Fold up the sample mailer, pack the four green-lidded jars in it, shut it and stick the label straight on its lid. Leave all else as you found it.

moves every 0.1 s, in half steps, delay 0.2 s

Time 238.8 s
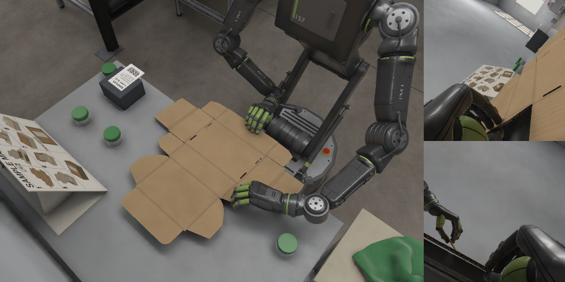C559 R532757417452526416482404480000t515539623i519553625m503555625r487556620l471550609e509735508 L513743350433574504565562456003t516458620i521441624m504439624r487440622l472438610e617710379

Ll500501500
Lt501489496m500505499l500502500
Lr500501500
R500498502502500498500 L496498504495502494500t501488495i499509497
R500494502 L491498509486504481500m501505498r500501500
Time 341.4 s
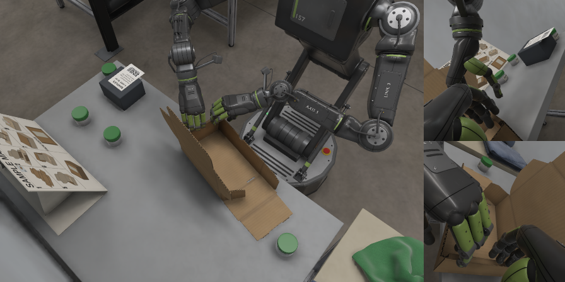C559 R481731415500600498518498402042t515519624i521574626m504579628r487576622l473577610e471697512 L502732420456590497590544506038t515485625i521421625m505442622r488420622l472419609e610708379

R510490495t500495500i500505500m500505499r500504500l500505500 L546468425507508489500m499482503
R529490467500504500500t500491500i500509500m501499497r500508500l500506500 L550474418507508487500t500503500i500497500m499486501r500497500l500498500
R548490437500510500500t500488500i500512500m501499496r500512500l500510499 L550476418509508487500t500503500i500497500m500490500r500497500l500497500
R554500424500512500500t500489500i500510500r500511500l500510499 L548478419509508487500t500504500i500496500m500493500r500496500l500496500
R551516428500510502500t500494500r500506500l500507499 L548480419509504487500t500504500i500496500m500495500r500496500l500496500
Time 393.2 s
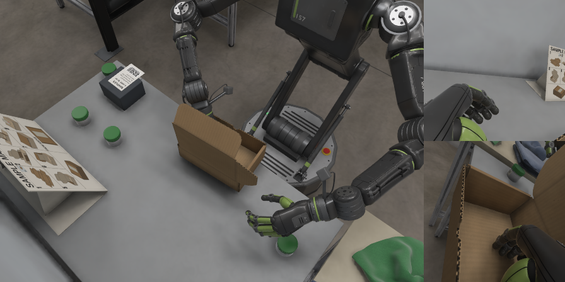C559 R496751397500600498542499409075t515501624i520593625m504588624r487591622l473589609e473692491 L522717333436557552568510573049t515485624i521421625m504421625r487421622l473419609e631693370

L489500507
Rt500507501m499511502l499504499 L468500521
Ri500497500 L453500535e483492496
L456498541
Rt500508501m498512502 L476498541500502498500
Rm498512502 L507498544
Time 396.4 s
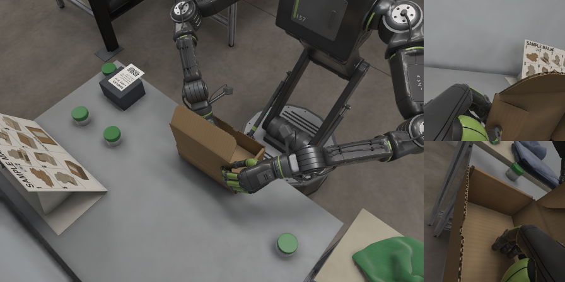C559 R496751396500600498541498409074t515502624i521589626m503594625r487591622l473592608e473692492 L505715363438557554570509571002t516455620i521437625m504440624r487441622l472439609e626689368

Rt500508500i500499500 L519504486t500501500i500499500m500499500r500498500l500498500
R499522510504502500500t500506501 L529502473500502500500t499516502i500490500m500489500r500486500l500488500
R495492509504508500500t500504501i500500501 L535498466t498528503i500482500m500485500l499485501
R492458505502510500500t500507501i500497501m501496501r500499500l500499500 L533492468t499527503m500484501l500486500
R494418501t500508500i500495500m501496501 L531484471t500514502i500496500m500493501r500493500l500492500
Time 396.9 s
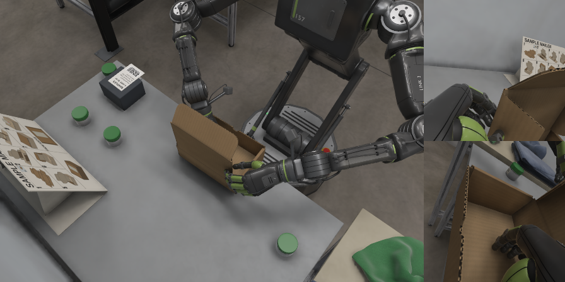C559 R495751397500600500539500408070t515506625i521589625m504594625r487591622l473592608e473691492 L510717359440557556572509569030t515472622i521425625m504428624r487427622l472426610e631691369

R501406510494502499500t500510499i500494499m500497500e481458514 L532480475l501496499
R502518504500500500500m500497500e504510498 L495500513
Rt500504500m500495500l499503499 L480506524
Rm500496500 L487504511
hold
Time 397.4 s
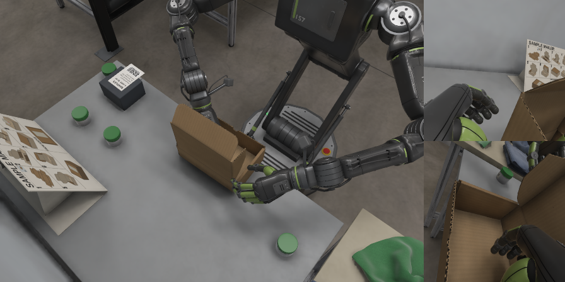C559 R495746397501600500537500407053t515517624i521582625m504588625r488590622l473588609e472689493 L513716357440557556572509569050t515486624i521420625m504421625r487421622l473418609e633691369

hold
Rt500488500i500506500m500503500r500499500
Rt500487500i500507500
Rm500503500
R503492506496500498500i500503500m500502500r500501500l500503499 L506496497t500502500i500498500m500498500r500498500l500498500
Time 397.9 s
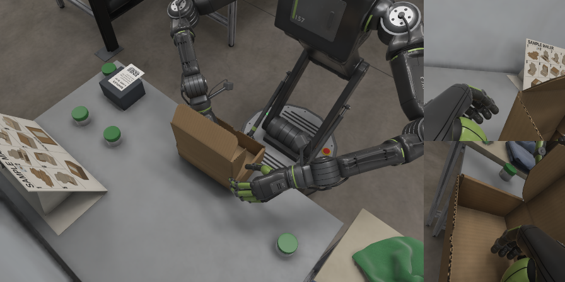C559 R495745397500600500537500407064t515509625i521587625m504588625r488589622l473589609e472689493 L513716357439557556572509569050t515486624i521420625m504421625r487421622l473418609e633691369

R508460519485502495500 L532488481494504497500
R512430535477502492500t500499500m500501500 L559480464487508493500t500504500i500496500m500496500r500496500l500497500
R512416541473502491500r500501500 L570474458485510494500l500497500
R512422541473504491500t500498500i500502500m500502500r500502500l500502499 L570476460483510494500t500505500i500496500m500496500r500495500l500498501
R512442537477504496500 L571480464477512490500m500497500
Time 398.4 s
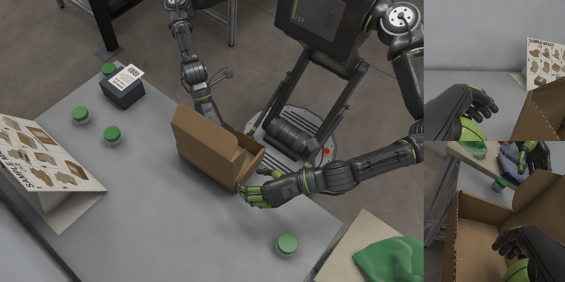C559 R497733402505599484535484408071t515504625i521590625m504590625r487590622l473591608e468687505 L523713349444563554575511565057t515489624i521417625m504417625r487417622l473415609e639689369

R512462533486504503500t500498500i500502500m500502500r500502500l499503499 L570486473472512487500t500504500i500497500m500497500r500496500l500498500e536470500
R513472531498506516500 L565490485470512485500t500502500l500497499
R513476527505506528500t500498500i500502500m500502500r500502500l499504498 L559494492468510483500t500502500i500497500m500497500r500498500
R513476527508508533500t500498500 L558496494468510483500l500499500
R511476527510508533500t500497500i500502500m500503500r500502500l500502499 L558496494468510483500t500502500i500498500m500498500r500498500l500498500
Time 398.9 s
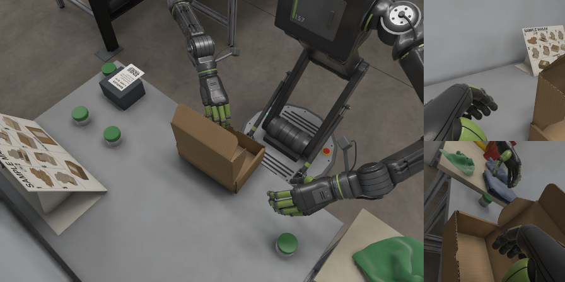C559 R500721411494597475533478408076t515502625i521592625m504592625r487593622l472594608e466684515 L542711342458582540583517553066t515494624i521413625m504413625r487412622l473411609e650681370

R511476527510508533500i500502500m500502500 L558498496470510483500
R509476527510508533500t500498500i500502500m500502500r500503500l499505498 L556498496470510483500t500503500i500498500m500498500r500498500l500498499
R509476527510508533500i500502500 L556498496468510483500t500502500
R508478523509506531500m500501500 L556496496468510483500t500502500i500498500m500497500r500498500l499497499
R506486515504504518500 L558498496470512483500m500498500
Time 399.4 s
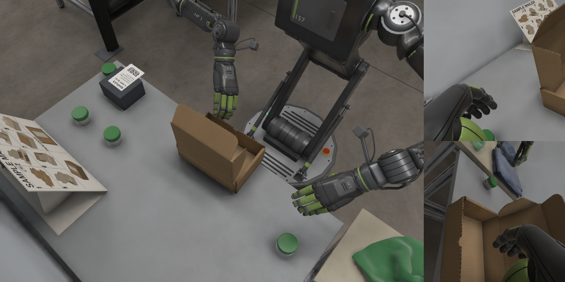C559 R501715418462591484529496404082t515498625i521595625m504595625r487596622l472595607e466679509 L559711339475595516590517539071t515496624i521410625m504410625r487410622l473411609e661675374

R503496506501502506500 L558498496470512483500t500502500i500498500m500498500r500498500l499495498
R498500504 L556498498468510483500
L556498498468510485500t500503500i500498500m500498500r500498500l500497499
R500498502 L556500498470510485500
L558500496468510483500t500502500i500498500m500498500r500497500l499496498
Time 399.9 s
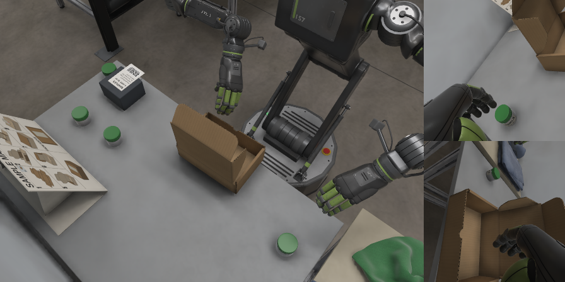C559 R501714420455588487527500404083t515498625i521596625m504596625r487597622l472595607e466678506 L576711336490599489596512525076t515499624i521408625m504407625r487407622l473408608e672670380

L558500496468510483500
L558502496470510483500t500502500i500497500m500498500r500498500l500498499
L558502496470510483500
L552500497472508485500
L530500501483504492500
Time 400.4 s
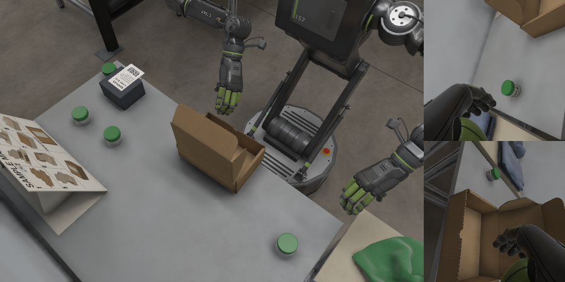C559 R502713419455588487528500404083t515498625i521596625m504596625r487597622l472595607e466678506 L592712333503592460599503513082t515502624i521404625m504405625r487404622l473406607e682662388

hold
hold
hold
hold
R500498504
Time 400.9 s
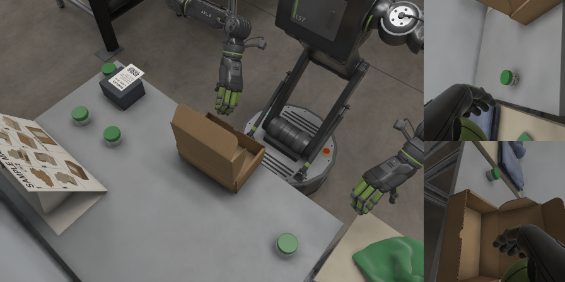C559 R502714419455588487528500404083t515498625i521596625m504596625r487597622l472595607e466678506 L596712332505588454599500511083t515502624i521404625m504404625r487404622l473405607e684660391

R501498508 L500494504
hold
L500496504
hold
hold
hold
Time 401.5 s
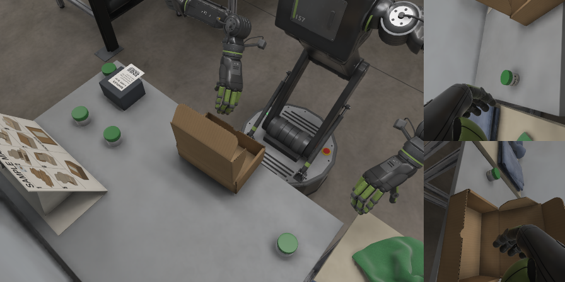C559 R502714420455588487528500404083t515498625i521596625m504596625r487597622l472595607e466678506 L596712333505588454599500511083t515502624i521404625m504404625r487404622l473405607e685660391

Lt500502500i500498500m500498500r500504500
Lt500505500i501494500m501495501r500522495l501512503
Lt500508499i502493500m502492501r502551472l504541496
Lt500507499m502492500r503548454l506555471
Lt500505499i501497499m501494499r502528453l504539453
Lr501507472l501513459
Ll500499482
Lr500500497l500498494
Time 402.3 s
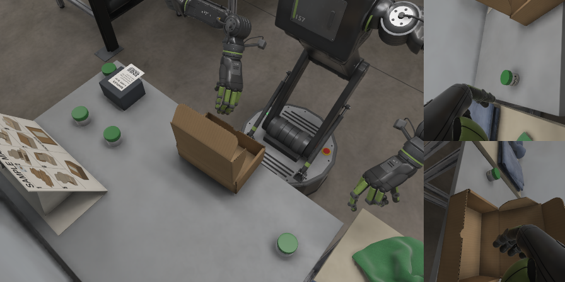C559 R502714420455588487528500404083t515498625i521596625m504596625r487597622l472595607e466678506 L596712333505588454599500511096t515512623i523397625m506394625r490460573l479463573e685660391

R498498504 Lr500500498l500499497
Rt500498500i501502500m500502500r500495500e498492502
Rt500495499i502506500m501505500r500475495l502487503 Ll501500498
Rt500492499i502508499m502508500r501451475l505458496
R500498502t500492499i502507499m502508500r503451452l507444472
